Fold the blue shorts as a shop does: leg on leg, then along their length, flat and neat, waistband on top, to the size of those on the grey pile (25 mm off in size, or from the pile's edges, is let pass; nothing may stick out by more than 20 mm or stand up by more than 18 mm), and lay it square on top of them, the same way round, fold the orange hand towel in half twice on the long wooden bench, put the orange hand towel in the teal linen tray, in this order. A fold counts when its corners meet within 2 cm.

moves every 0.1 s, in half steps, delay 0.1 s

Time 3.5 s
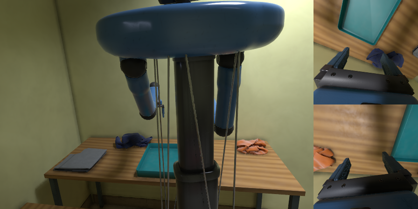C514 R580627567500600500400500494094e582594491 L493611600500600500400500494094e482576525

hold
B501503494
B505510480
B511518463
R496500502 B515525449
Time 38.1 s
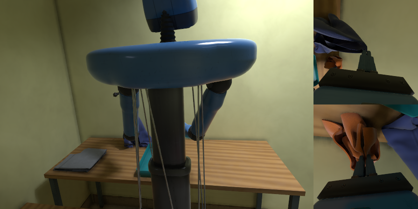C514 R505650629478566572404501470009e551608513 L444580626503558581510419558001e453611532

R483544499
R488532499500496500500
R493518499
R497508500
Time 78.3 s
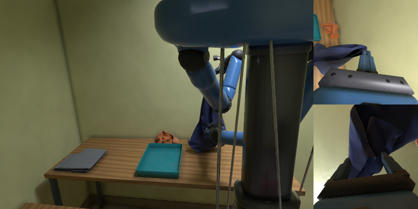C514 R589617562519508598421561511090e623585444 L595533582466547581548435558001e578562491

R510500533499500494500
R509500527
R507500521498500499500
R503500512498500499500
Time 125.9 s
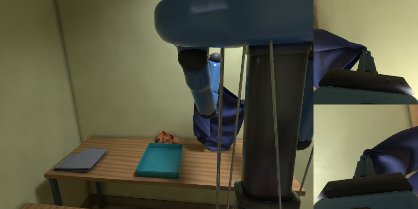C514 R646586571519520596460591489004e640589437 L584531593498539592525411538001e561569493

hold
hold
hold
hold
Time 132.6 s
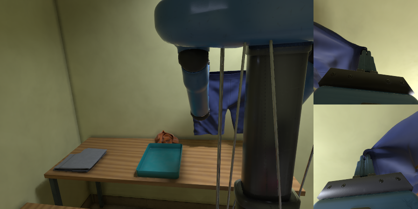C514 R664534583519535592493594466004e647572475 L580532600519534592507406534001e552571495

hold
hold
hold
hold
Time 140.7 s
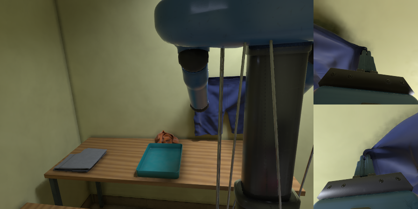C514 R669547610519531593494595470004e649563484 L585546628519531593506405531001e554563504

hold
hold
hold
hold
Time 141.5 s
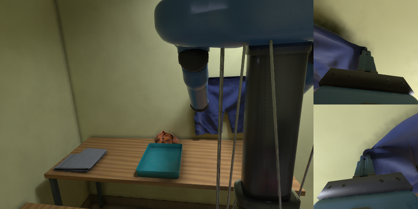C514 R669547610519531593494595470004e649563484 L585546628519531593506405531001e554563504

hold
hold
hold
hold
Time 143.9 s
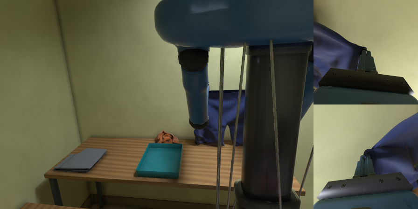C514 R665570588519538591492593463004e646580462 L580569605519538591508408537001e548580482

R488550445494500501500 L489552443494500501500
R488550445493500502500 L489550443493500502500
R486550443493500502500 L489550443493500502500
R486552443493500499500 L489552443493500502500
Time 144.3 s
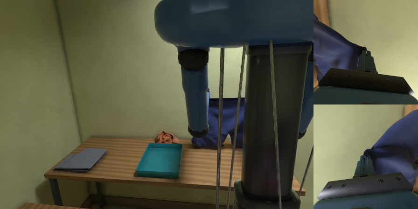C514 R662581576518542589491591459004e644585450 L578580593518543589508410542001e545585470

R488554445492500501500 L489552443493500502500
R489552446493500502500 L489550446493500502500
R489550446493500502500 L488550447493500502500
R489550446492502501500 L486552446492498501500
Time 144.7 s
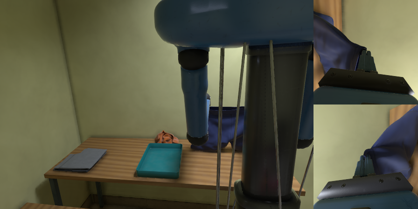C514 R660591565517547587491588454004e642589437 L576590582518547587510412546001e541589458

R489552446492502501500 L488554445492498501500
R489552446492500501500 L489552446493500502500
R490552444492500501500 L486552446493500502500
R490552444493500502500 L486552446492500501500
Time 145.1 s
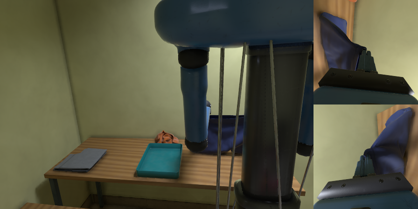C514 R657603553517552584489585449004e641590425 L573602570516552584510415551001e537590446

R492552445493500502500 L488554445492500501500
R492552445492500501500 L489552446493500502500
R489554446492500501500 L488550447490500503500
R489554446492500501500 L488552447490500503500
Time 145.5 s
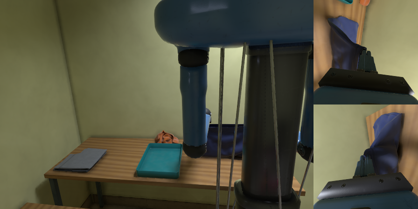C514 R655616540516558580488582443004e640590413 L571615557516557580512418556001e533590435

R489554446489500501500 L491554447490500503500
R490552449489500501500 L491554447490500503500
R490552451490500503500 L488554447490498503500
R490552451490500503500 L488556447490500503500
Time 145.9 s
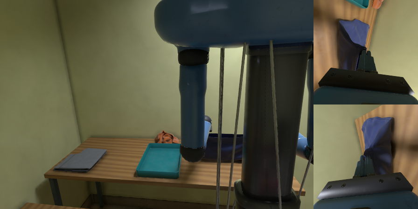C514 R653628528515564575488577437004e640589404 L568627545515564576513423562001e529589426

R488554450489500501500 L489556446489500501500
R488552447490500500500 L490554444489500501500
R488548447492500501500 L492552445490500503500
R489550446490500503500 L490554444490500503500
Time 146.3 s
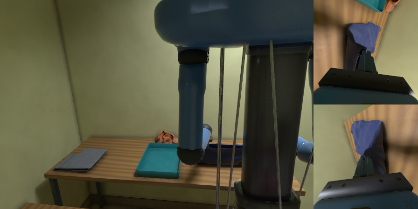C514 R650638519515569571487572432004e640587396 L566638535514569571514427567001e525587419

R491552447489500501500 L490554444489500501500
R490552449489500501500 L489554446489500501500
R488554445488500503500 L488554445488500503500
R489554443488500503500 L488554445488500503500
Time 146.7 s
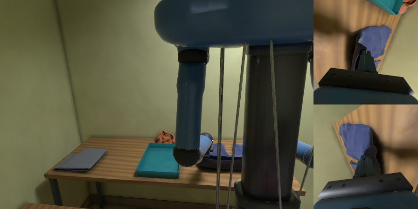C514 R648651505514575565486566426004e641586390 L564651521513575565515434573001e521585414

R490554441488500503500 L489554446488500503500
R489552443488500503500 L490552444488500503500
R489552446489500501500 L492550445489500501500
R491550450490502503500 L491548450489500501500
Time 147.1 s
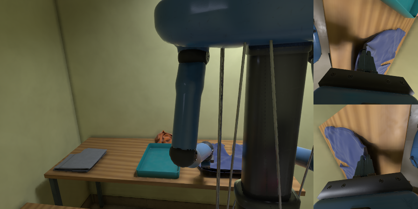C514 R645662494512580559484560421004e643584385 L562662510511580559516440579001e518584412

R493546457490500503500 L489546456490500503500
R494538465492500501500 L492538465492500504500
R494528472493500502500 L494530472493500502500
R496518482494500501500 L496520482
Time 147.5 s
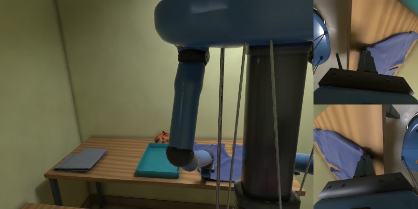C514 R644672484511584552483554417004e645583384 L560672500510585553517447583001e515583411

R499512489 L496512489497500500500
L498504496
hold
hold
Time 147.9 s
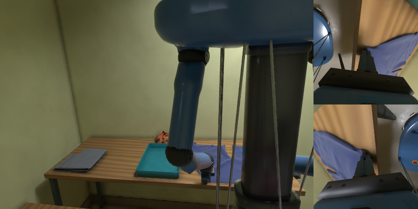C514 R643676480511586550483551416004e646583384 L559676496510586550517449584001e514583412

L500500500
hold
hold
R500500500500500500516 L500502500498500499519
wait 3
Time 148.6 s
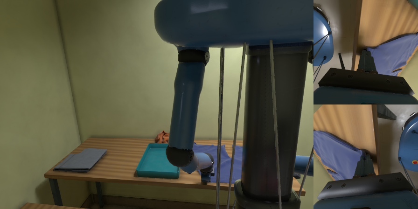C514 R643676481511586550483551416004e645583384 L559677497510586550517449585004e515583412

hold
hold
L500498500
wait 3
R499492494499500502540 L499492494500500500540
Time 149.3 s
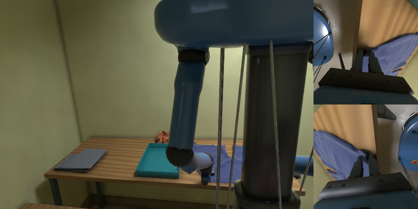C514 R643676480511586550483551416020e645583384 L559677496510586549517450585020e515583411

R499482489499500502540 L499480489
R498464480500500500540 L498462480
R496448476500502500540 L495448473499498502500
R498436483502508504527 L492440478497492498500
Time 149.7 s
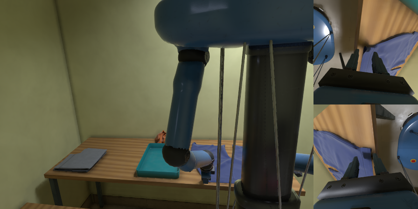C514 R642670477510586549483550415050e646581380 L558671493510586549517450585047e511581409

R504430498505514509500 L489438489495484493500
R510430513507520513500 L488442496492476491500
R515432527510526516500 L489446501489472489500
R519434538510526516500 L487450507489472489500
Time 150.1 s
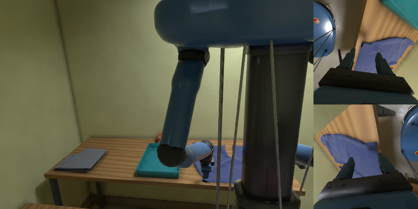C514 R644655478510585552468552421070e646578373 L556657490508588546502454589060e507578404

R523434546510526516500 L487452507489472489500
R526438551510526516500 L486454505487472490500
R529444553510526516500 L486458505487472490500
R530448556510526516500 L488462509489470489500
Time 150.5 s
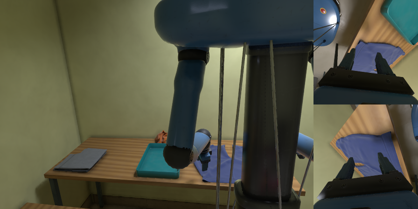C514 R649641488510582557447553433070e639579375 L553647492506592539479463590060e513577399

R528454555510526516500 L489464511489470489500
R526460554509526517500 L490466510490470490500
R525466553509526517500 L491470508492470491500
R523468551508526519500 L493472509493470492500
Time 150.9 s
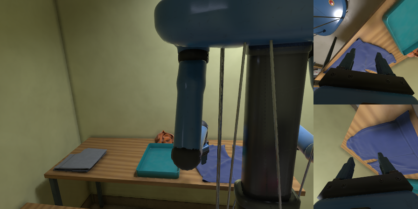C514 R655631500511579560428549450070e635583384 L550639494506594533456473585060e519579399

R525470550508524519500 L493472509492470494500
R525470553510524520500 L493474509492468494500
R525470555510524520500 L493474512493468492500
R525472555508524519500 L492474514493468492500
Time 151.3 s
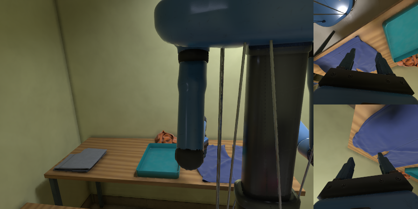C514 R660625512511576563414539468070e635587395 L549633496504596529435480574060e523581402

R525474555507524521500 L492476514492470494500
R527476557507524521500 L492478514492470494500
R527478559508524519500 L493478512492468494500
R526482564508524519500 L495480513493468492500
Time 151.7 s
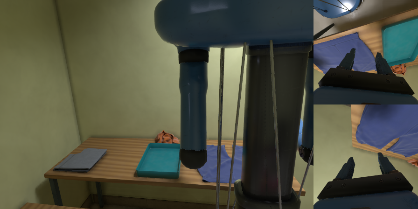C514 R666619524512575566404526487070e638590408 L547628499503597524419488557060e527583407

R525484565510524520500 L496482515493470492500
R529486566510524520500 L496484515492470494500
R532488566507524521500 L496486518492470494500
R527488562506522518500 L498490516494472495500
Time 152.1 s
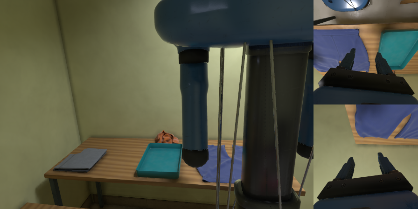C514 R672616539513572568401511506070e642590422 L546624502503598520407495536060e530586413

R521492554506518515500 L497492513494476495500
R514496537504514511500 L498494509497482495500
R510498520502508507500 L499496504500490497500
R504498508 L500498500500496500500
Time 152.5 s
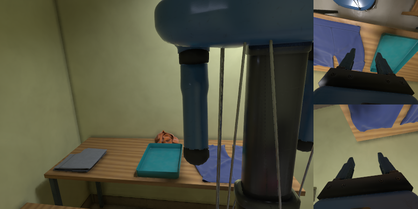C514 R677615549514571569402500519070e645589433 L546622505503599517402500521060e532588419

hold
hold
hold
hold
hold
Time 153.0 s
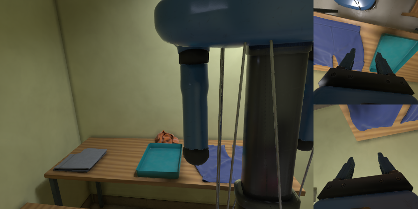C514 R677615550514571569402500519070e646589435 L546622505503599517402500520060e532588419

hold
R500500500
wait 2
R500500500
R500508500e498508499 L500508500e502508501
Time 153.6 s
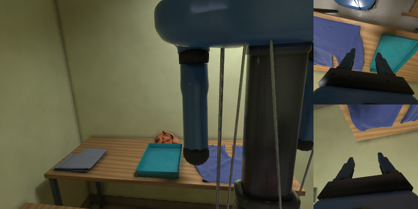C514 R677615550514571569402500519070e646589435 L546622505503599517402500520060e532588419

R500520500e498520499 L500520500e502520501
R500534500e498534499 L500532500e502534501
R500544500e500540497 L500544500e500540500
R500550500e498542496 L500552500e500540497
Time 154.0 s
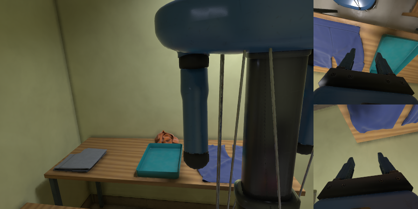C514 R677621550514571569402500519070e646593435 L546628505503599517402500520060e532592419

R500544500e500540497 L500546500e501540498
R498542499e500540497 L500542500e500540500
R498540499e498540499 L500540500e500540500
R500540500e498540499 L498538499e500540500
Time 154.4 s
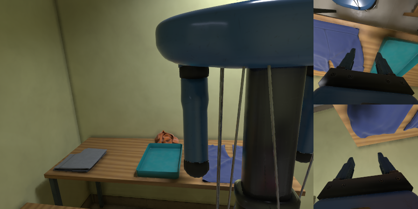C514 R677631550514571569402500519070e645602434 L546639505503599517402500520060e531601419

R500538500e500540500 L500536500e502540501
R500538500e498540499 L500538500e502540501
R500538500e498540499 L500540500e500540500
R500538500e500540500 L500538500e500540500
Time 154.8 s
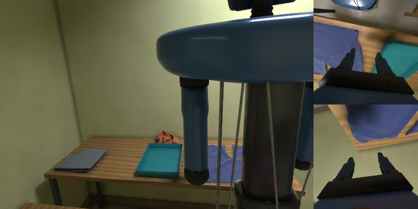C514 R677639550514571569402500519070e645611434 L546646505503599517402500520060e531610419

R500536500e500540500 L500536500e500540503
R500530500e500540500 L500530500e502542504
R500518500e500530500 L500518500e501532506
hold
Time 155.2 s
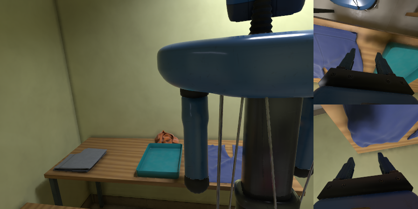C514 R677647550514571569402500519070e645620434 L546655505503599517402500520060e532619419

hold
hold
hold
R503504502497502500485
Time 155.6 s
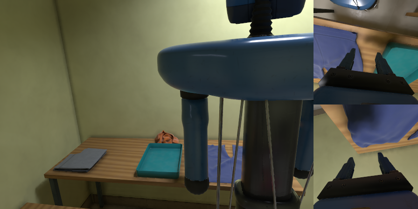C514 R677647550514571569402500519070e645622435 L546655505503599517402500520060e532620420

R508508506493502502500
R516514512488500503500
R523524516479500504500
R526534518473500505500
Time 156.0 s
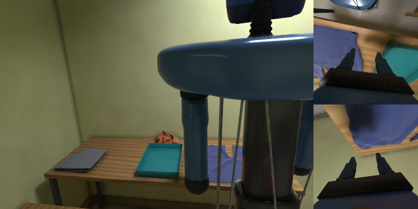C514 R679650552513576564402500520055e647621438 L546655505503599517402500520060e532620419

R528540519471500505500
R526544515471500505500
R524546511469500507500
R520550510469500507500
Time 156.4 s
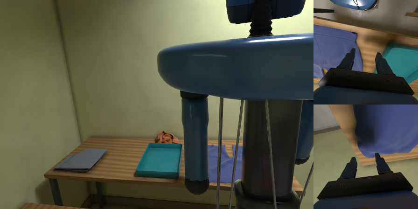C514 R685660556509589545402500520055e652616452 L546655505503599517402500520060e532620419

R515550510471500505500
R511550506475500506500
R506546505479500504500
R503532502486500502500
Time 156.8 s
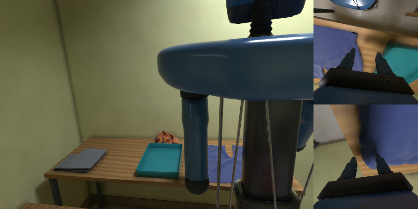C514 R688671558505596526402500520055e658608466 L546655505503599517402500520060e532620419

R500518500492500501500
hold
hold
hold
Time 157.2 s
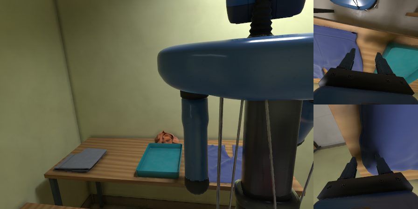C514 R689675558504598520402500520055e659605471 L546655505503599517402500520060e532620419

R500500500
hold
R500504500
R500508500
R500508500
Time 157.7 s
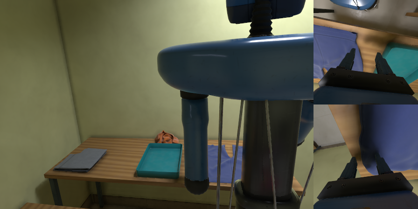C514 R689675558504598521402500520055e659605471 L546655505503599517402500520060e532620419

R500508500
R500508500
R500508500
R500508500
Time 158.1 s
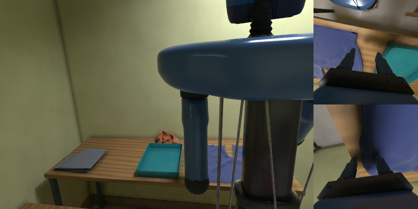C514 R689677558504598521402500520055e660604472 L546655505503599517402500520060e532620419

R500510500
R498510499
R498510499
R500500500
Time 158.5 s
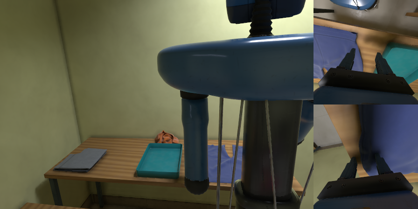C514 R689679558504598521402500520054e660604472 L546655505503599517402500520060e532620419

hold
hold
hold
hold
